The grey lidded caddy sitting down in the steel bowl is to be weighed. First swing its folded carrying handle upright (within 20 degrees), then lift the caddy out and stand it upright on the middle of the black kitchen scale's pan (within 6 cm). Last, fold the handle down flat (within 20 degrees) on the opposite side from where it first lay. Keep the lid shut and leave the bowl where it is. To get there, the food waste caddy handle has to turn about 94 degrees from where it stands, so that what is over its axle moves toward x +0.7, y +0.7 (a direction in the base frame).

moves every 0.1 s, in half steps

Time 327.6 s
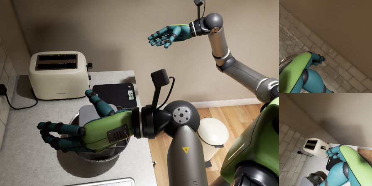C551 R536642437427534441454540579096t515488623i521606624m504606625r487607622l472604602e630685464 L478597317422529556559503581096t515512623i521394624m504394625r487393622l472396602e545616234

hold
R496506490507498502500
R492518475519494507500
R488528462528492510500t500503501i500498501m500499500r500499500l500499500
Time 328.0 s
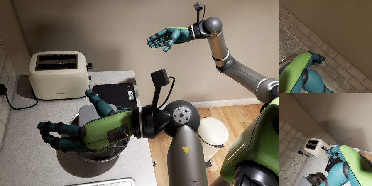C551 R535645434427537442451531581096t515488623i521606624m504606625r487607622l472604602e630686463 L478597317422529556559503581096t515512623i521394624m504394625r487393622l472396602e545616234

R486530457532490512500t500508502i500496501m500498500r500496500l500498501
R485532452533488514500t500501500i500499500m500499500l500498501
R485532452533488514500t500506501i500496501m500496500r500495500l500497502
R486534454533490514500t500501500i500498500m500497500r500498500l500500501
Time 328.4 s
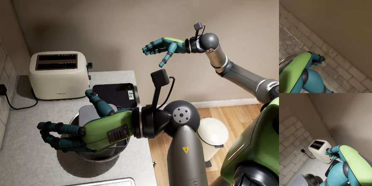C551 R531652424428544446442504581093t515494624i521602625m504603625r488601622l472602604e631691461 L478597317422529556559503581096t515512623i521394624m504394625r487393622l472396602e545616234

R486534454536490514500t500503501i500497501m500499500r500496500l500497502
R486532454535490512500t500507501i500496501m500499500l500497502
R485532452533490514500t500502500i500497500m500495500r500497500
R485534452533490514500t500502499i500497499r500497500l500497501
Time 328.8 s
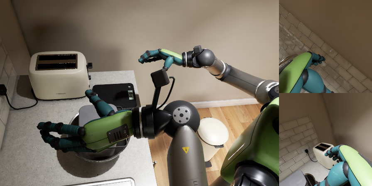C551 R528660414427550453437478574084t515499625i521597626m504599625r488598622l472597606e631696459 L478597317422529556559503581096t515512623i521394624m504394625r487393622l472396602e545616234

R486534451535488512500t500500499i500498499m500495500r500497500l500498501
R486534454535488512500t500503500i500496500m500495500r500496500l500498501
R486534454533490514500t500501500i500499500m500499500r500495500l500498501e499516490
R486534451533490514500t500506500i500496500m500499500
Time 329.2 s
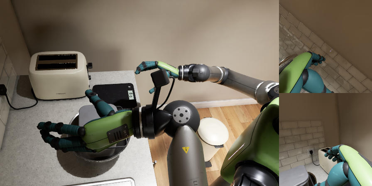C551 R525667404426555461435454560079t515500625i521594625m504595625r488593622l472594608e630700456 L478597317422529556559503581096t515512623i521394624m504394625r487393622l472396602e545616234

R486534451533488514500t500501500i500498500m500497500
R485534452535488512500t500502500m500498500
R486534454535490512500t500507500i500495500m500496500
R485534452533490514500t500501500i500499500m500499500
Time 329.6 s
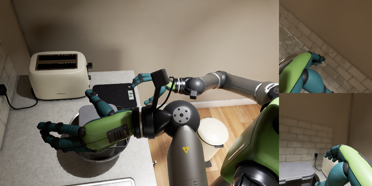C551 R522675393423557470436434539070t515506625i521589625m504592625r488592622l472593608e628704453 L478597317422529556559503581096t515512623i521394624m504394625r487393622l472396602e545616234

R486536454533490514500t500506500i500496500m500497500
R486536454533490514500t500497500i500502500m500499500e491510489
R486534454535488512500e488506489
R486534454535488512500i500502500e488508486
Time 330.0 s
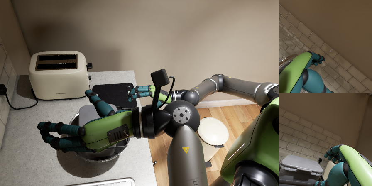C551 R518683383420556478441421514071t515504625i521590625m504591625r488591622l472593608e626707449 L478597317422529556559503581096t515512623i521394624m504394625r487393622l472396602e545616234

R485534452533490514500e487510485
R486532457532490512500e487508485
R488528462528490510500e488506486
R495518476517494507500e492504491
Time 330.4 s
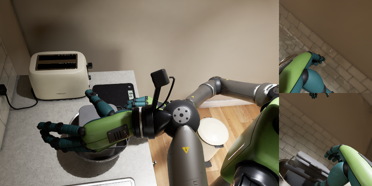C551 R515689375417553484447415492072t515504625i521591625m504591625r488591622l472593608e623709446 L478597317422529556559503581096t515512623i521394624m504394625r487393622l472396602e545616234

R499508490507498502500
R500502497
hold
hold
R492504499
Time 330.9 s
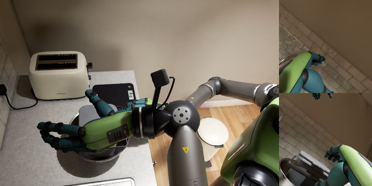C551 R515690374417553485448415490072t515504625i521591625m504591625r488591622l472593608e622709446 L478597317422529556559503581096t515512623i521394624m504394625r487393622l472396602e545616234

R479512497
R468518494
R460520490
R461520492
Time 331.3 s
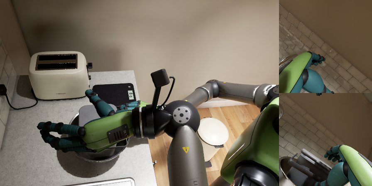C551 R508694372417553485448415490072t515504625i521591625m504591625r488591622l472593608e619710442 L478597317422529556559503581096t515512623i521394624m504394625r487393622l472396602e545616234

R467518492t500499500m500499500
R479502494t500501500m500499500r500496500l500497501
R493480498500500497500t500504500i500498500r500494500l500496501
R501466502502500496500t500501500m500497500r500498500l500498501e482464521
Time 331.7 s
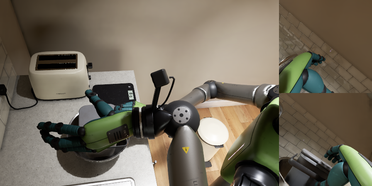C551 R504692372417554485447416490070t515505625i521590625m504590625r488587622l473589609e615710440 L478597317422529556559503581096t515512623i521394624m504394625r487393622l472396602e545616234

R504464502502500496500t500498500i500495500m500494500r500495500l500495500e482460521
R502464499500500494500i500490500m500489500r500490500l500493500e480464517
R497466500i500488500m500488500r500489500l500490500e479466513
R490468498502500496500i500488500m500488500r500488500l500489500
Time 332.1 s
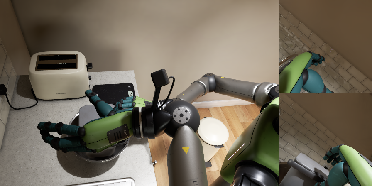C551 R504685372419557485444418490061t515502625i521578625m504578625r488577622l472580609e611702444 L478597317422529556559503581096t515512623i521394624m504394625r487393622l472396602e545616234

R480470496502500496500t500501500i500500499m500501500r500497500l500496500
R471472494500500494500t500508500i500499500m500501500r500498500l500497500
R465474493500500494500t500514500i500497500m500500499r500499500l500499500
R461476492502500496500t500513500i500495500
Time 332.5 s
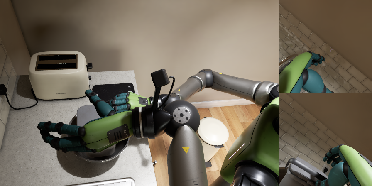C551 R497679371422560486441420489049t515511625i521574625m504576625r488573622l472575609e604694443 L478597317422529556559503581096t515512623i521394624m504394625r487393622l472396602e545616234

R458482492502500496500t501514499i500493499m500494499r500496500l500497500
R455486491t500510499i500493499m500493500r500494500l500493500
R451488493500500497500t501511498i500491499m500492500r500493500l500492500
R452490491500500494500t500509498i500492499m500492500r500493500l500493500
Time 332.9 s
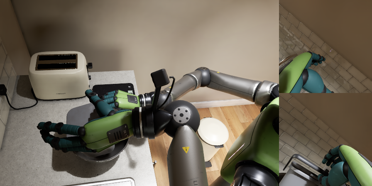C551 R489676369423562486439422489030t516523624i521567624m504569625r488568622l472569609e597688439 L478597317422529556559503581096t515512623i521394624m504394625r487393622l472396602e545616234

R457496490500500494500t500509498i500493499m500493499r500493500l500494500
R468496494t500507499i500494500m500494500r500494500l500494500
R479494497t500505500i500495500m500495500r500495500l500495500e486482491
R490478498t500505500i500495500m500495500r500496500l500496500
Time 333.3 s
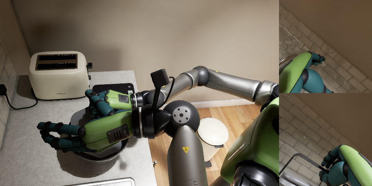C551 R481675368425564486437423489012t516532622i521558624m504560624r488559622l472561609e592683436 L478597317422529556559503581096t515512623i521394624m504394625r487393622l472396602e545616234

R497460500t500506499i500495499m500495499r500495500l500495500
R500436500t500507498i500495499m500495499r500495500l500495500
R502420499t500508498i500495499m500496500r500495500l500495500
R501412502m500497500r500496500e487430506
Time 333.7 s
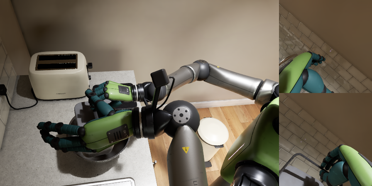C551 R481663367425564486437423489005t516534622i521553623m504555624r488554622l472556609e589675436 L478597317422529556559503581096t515512623i521394624m504394625r487393622l472396602e545616234

R501416504t501507498i500496500m500497500r500497500l501497500
R502430506t501508498m500497500r500497500l501497500
R502452506t501509497i499496499
R501472504t501511498i499495499m500497500r500497500l500497500
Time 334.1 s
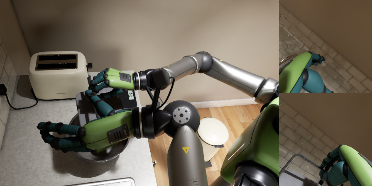C551 R481648368425564486437423489003t516534623i521552624m504553624r488551622l473552610e588663437 L478597317422529556559503581096t515512623i521394624m504394625r487393622l472396602e545616234

Rt501511497m500497499r500498499
Ri500494498m500496499r500497499l500498500
Rt500512497i500492498m500495499l500498500
Rm500496499
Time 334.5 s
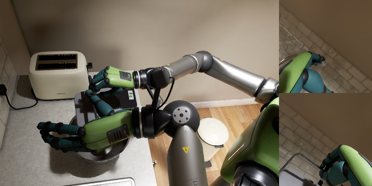C551 R481647369424564486437423489002t516534624i521551625m504551625r487548621l472550610e588662437 L478597317422529556559503581096t515512623i521394624m504394625r487393622l472396602e545616234

Rt500513496
Rt500509497i499495498m500498499
Rt500506498i500497499m500499500
R501494504t500504499i500498499
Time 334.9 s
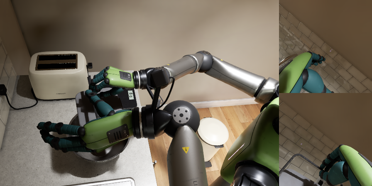C551 R481647369425564486437423489003t515533624i521550625m504551625r488547621l472549610e588663437 L478597317422529556559503581096t515512623i521394624m504394625r487393622l472396602e545616234

R501490510502502499500t500503499i500499499
R503484521t500502500m501500500
R505482533500504500500
R508482546500508500500t500503499i500500501
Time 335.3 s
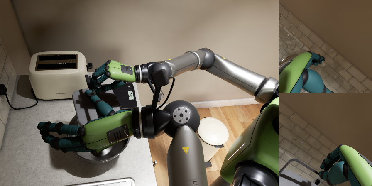C551 R482643375424564488437423490002t515533624i521550624m504551625r488547621l472549610e590660440 L478597317422529556559503581096t515512623i521394624m504394625r487393622l472396602e545616234

R509488559503510500500t500502500i500506501m500505500r500506500l500506500e524486530
R508494573503510500500t500504500l500508500
R511498586503512500500r500506500
R514500594503514500500r500505501l500505500
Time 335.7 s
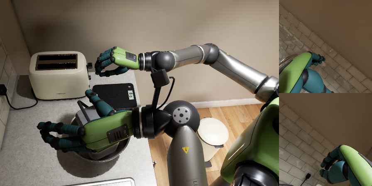C551 R484642392423564496436423494003t516537624i521555625m504555625r488553621l472556610e596659447 L478597317422529556559503581096t515512623i521394624m504394625r487393622l472396602e545616234

R514502604503514500500e545500543
R513502606502514499500e547496541
R513502603503514500500e544498536
R512514596503514500500e540510531
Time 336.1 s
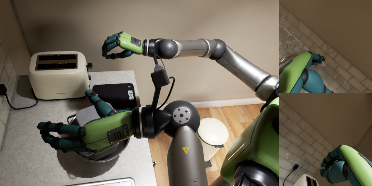C551 R487642415423564506436423499003t516538624i521556625m504555625r488556622l472558610e606659456 L478597317422529556559503580096t515512623i521394624m504394625r487393622l472396602e545616234

R512532583501512502500e537522524
R508552570501510502500
R506568556502508499500
R504580541502508499500
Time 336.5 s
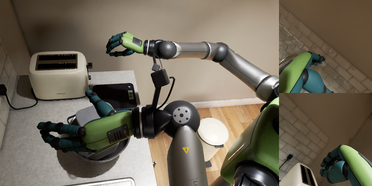C551 R489655429424564512436423503003t516538624i521556625m504555625r488556622l472558610e613666460 L478597317422529556559503581096t515512623i521394624m504394625r487393622l472396602e545616234

R504584531
R502582517e519554497
R499578508500502500500e514550495
R500560503e509540492
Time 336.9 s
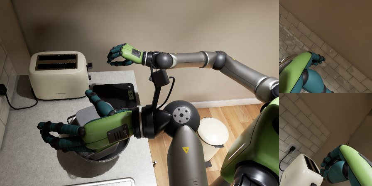C551 R490670433424564513436423504003t516538624i521556625m504555625r488556622l472558610e617678460 L478597317422529556559503581096t515512623i521394624m504394625r487393622l472396602e545616234

R500542500e506530495
R500522500e503516497
Re502506499
hold
hold
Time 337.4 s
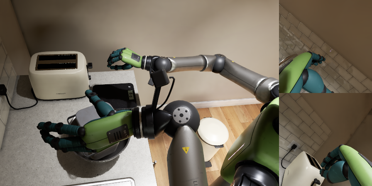C551 R490676433424564514436423504003t516538624i521556625m504555625r488556622l472558610e618683459 L478597317422529556559503581096t515512623i521394624m504394625r487393622l472396602e545616234

R497496481498494501500t499499500i500502500m500502500r500502500l500502500 L494520500494504505500t500499500i500501500m500501500r500501500l500501500
R494492460498488501500t499497500i500503500m500503500r500503500l500503500 L486542499488510511500t500494502i500503501m500502500r500506500l500504502
R490490437498480501500t500492500i500508500m500509500r500508500l500507500 L480562499485514516500t500479504i500511503m500507501
R488488423498476501500t500497500i500503500m500503500r500502500l500502500e476484491 L482578500480518520500t500494501i500506501m500504500l500501501
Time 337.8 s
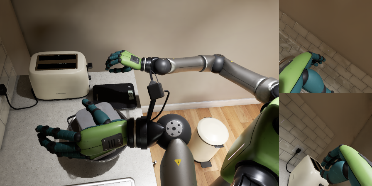C551 R488675425423563506436423500009t515535624i521559625m504559625r488560622l472561610e616682458 L475605317424528559564513576093t515505625i521398626m504396625r487398622l472399604e543625230

R486488414497474503500t500494500i500506500m500506500r500506500l500506500e472484490 L484584503477520523500t500499499i500504500m500504500r500504500
R486490408497472503500t500498500i500502500m500502500r500502500l500503500e471486485 L487586501477520523500t500504498i500501498m500504499r500505500l500502501
R486492408497472503500t500492500i500508500m500507500r500508500l500508500e469488482 L491586502477520523500t500499499i500502499m500504500r500505500l500504502
R486494411497472503500t500488500i500512500m500511500r500511500l500511500e467486481 L494584502479520524500t500496500i500504500m500505500r500505500l500505502
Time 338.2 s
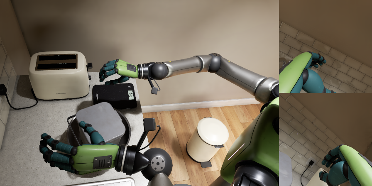C551 R485673404422562489439422488020t515529624i521565625m504565625r488565622l472567610e609679455 L473623318429526565570537561084t515502624i521404625m504402625r487403621l472401605e541652224

R485496413497472503500t500487500i500513500m500513500r500511500l500512500e466486479 L497582503479518524500t500495500i500506500m500505500r500505500l501506503
R485500410497472503500t500491500r500509500l500509499e465486475 L501584504477518523500t500495500i500506500m500507500r500505500l501506503
R485504410497472503500e462486472 L501582504477520523500t500495500i500505500r500505500l500507503
R486506411497472503500l500502500e462484469 L504578505479520521500t500495500i500505500m500505500r500505500l500503501e558596497
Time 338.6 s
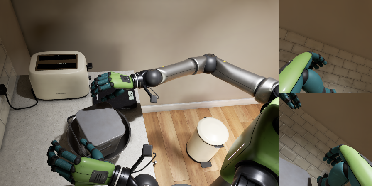C551 R482672384425560472444420478046t515517624i521577625m504578625r487577622l472580609e601675449 L473641319434526571569558543071t515496624i521411625m504409625r488409621l473409608e549681223

R486508414497472503500 L507578505479520521500t500496500m500505500r500504500l500503501e560576495
R487508421497474503500 L507576505477520523500t500489500i500506500m500503500r500503500e558562497
R490508440497482503500 L507572505477518523500t500499500i500501500e554552498
R493506458498488501500 L511570506477520523500i500499500m500501500
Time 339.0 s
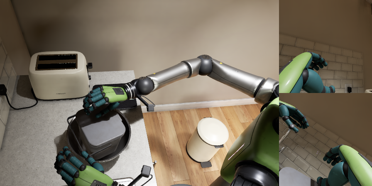C551 R479674367430558457451418470047t515516624i521578625m504578625r487578622l472581609e593672442 L475658320440527575562575522058t515488624i521417625m504413625r488414621l473413610e561695223

R497504479 L512568508477520523500
R499500493500498500500 L511566509479520521500
R500500500 L512560511479520521500
L512558511477520523500
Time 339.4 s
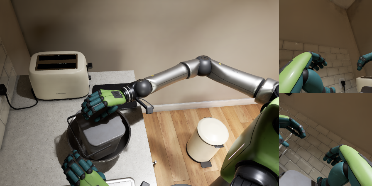C551 R478674364431558455452418469047t515516624i521578625m504578625r487578622l472580609e592672441 L478672322447531579550587499063t515492624i521414625m504414625r488414621l473413610e569704225

L511554509476520521500
L509550511477520520500
L508546512479520521500
L508542512479518521500
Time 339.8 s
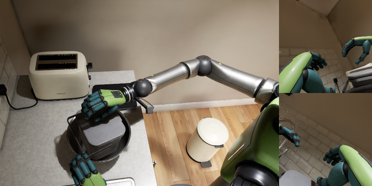C551 R478674364431558455452418469047t515516624i521578625m504578625r487578622l472580609e592672441 L480684325453536581533592478063t515492624i521414625m504414625r488414621l473413610e571707227

L506540513479516518500
L503538516482514516500e489510512
L499532520491508508500e489518518
L496526522e490516516
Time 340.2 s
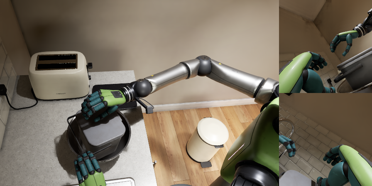C551 R478674364431558456452418469047t515516624i521578625m504578625r487578622l472580609e592672441 L481691328457541580520591464063t515492624i521414625m504414625r488414621l473413610e569710229

L498516515500502500500
hold
hold
hold
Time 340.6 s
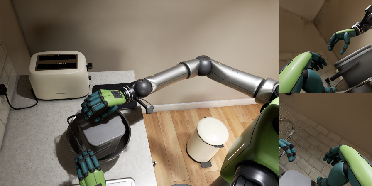C551 R478674364431558455452418469047t515516624i521578625m504578625r487578622l472580609e592672441 L481694330457541581519591464063t515492624i521414625m504414625r488414621l473413610e568711231

L493494519
L486490539
L482492543
L481498536
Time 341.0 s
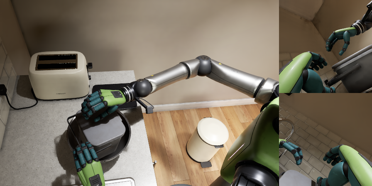C551 R478674364431558456452418469047t515516624i521578625m504578625r487578622l472580609e592672441 L478693338457541581519591464063t515492624i521414625m504414625r488414621l473413610e562710233

L486500526
L492496518
L495478507
L498458501
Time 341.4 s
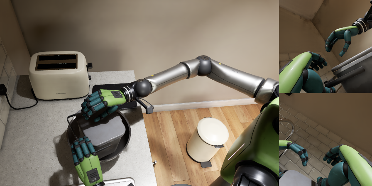C551 R478674364431558455452418469047t515516624i521578625m504578625r487578622l472580609e592672441 L476690341457541581519591464063t515492624i521414625m504414625r488414621l473413610e558709235

L504448502
L510450505
L512454508
L516456510
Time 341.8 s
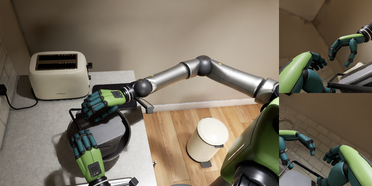C551 R478674364431558455452418469047t515516624i521578625m504578625r487578622l472580609e592672441 L478679342457541581519591464063t515492624i521414625m504414625r488414621l473413610e553700231

L521460511
L524464516
L529466517
L531468520
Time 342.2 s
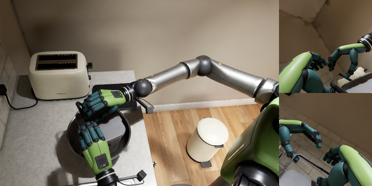C551 R478674364431558455452418469047t515516624i521578625m504578625r487578622l472580609e592672441 L484671345457541581519591464063t515492624i521414625m504414625r488414621l473413610e550692228

L533472522
L535478522
L537484524
R501500502t500503500i500498500m500497500r500497500l500498500 L537488524
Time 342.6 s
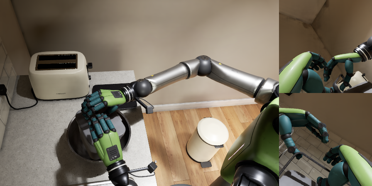C551 R479674364431558455452418469046t515516624i521578625m504578625r487578622l472580609e592672441 L491667351457541581519591464063t515492624i521414625m504414625r488414621l473413610e548687226

R505506503t500505500i500495500m500495500r500494500l500493500 L523496514
R510514505t500508500i500493500m500492500r500492500l500489500
R508514506t500511500i500489500m500489500r500489500l500489500 L501500502
R507510508t500511500i500489500m500488500r500489500l501489500
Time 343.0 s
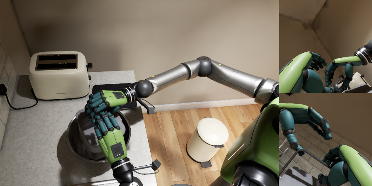C551 R480677365431558456452418469027t515526624i521568625m504567626r487567622l472569610e594674442 L493666352457541581519591464063t515492624i521414625m504414625r488414621l473413610e547686227

Rt500509500i500493500m500494500r500494499l501494500 L500500500
Rt500503500i500495500m500495500r500496499l500496500
Ri500499500m500499500
Rt500503499i500497499m500497499r500493500l500494500
